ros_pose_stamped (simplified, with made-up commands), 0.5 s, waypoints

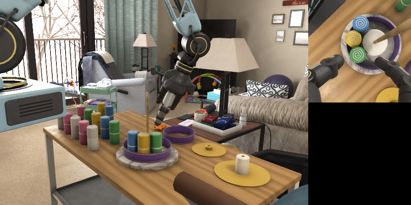R 534 -145 184, -21 35 -92, 85 52 1, 58, tips 0 -42 176, 30 125 157, 0 39 178, -30 124 157. Camera -226 -736 473, 75 61 -24, 64 -77 1
pose: {position: {x: 0.5343, y: -0.1450, z: 0.1842}, orientation: {x: -0.476, y: -0.855, z: -0.103, w: 0.177}}
gripper: {position: 0.0578}
thumb: {thumb_x: 0.0000, thumb_y: -0.0417, thumb_z: 0.1758}
index: {index_x: 0.0303, index_y: 0.1246, index_z: 0.1569}
middle: {middle_x: 0.0000, middle_y: 0.0395, middle_z: 0.1783}
ring: {ring_x: -0.0303, ring_y: 0.1245, ring_z: 0.1569}

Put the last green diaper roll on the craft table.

pose: {position: {x: 0.5239, y: -0.1377, z: 0.1629}, orientation: {x: -0.477, y: -0.855, z: -0.102, w: 0.179}}
gripper: {position: 0.0584}
thumb: {thumb_x: 0.0000, thumb_y: -0.0420, thumb_z: 0.1759}
index: {index_x: 0.0303, index_y: 0.1240, index_z: 0.1575}
middle: {middle_x: 0.0000, middle_y: 0.0404, middle_z: 0.1782}
ring: {ring_x: -0.0303, ring_y: 0.1242, ring_z: 0.1575}
